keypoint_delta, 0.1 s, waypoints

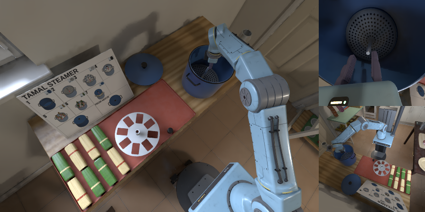R 329 648 496, 20 98 -5, -24 0 -97, 39. Base. Camera 1655, 8 93 37, 100 -8 0

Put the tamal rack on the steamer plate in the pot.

R488461487500500505498501496 B499500500
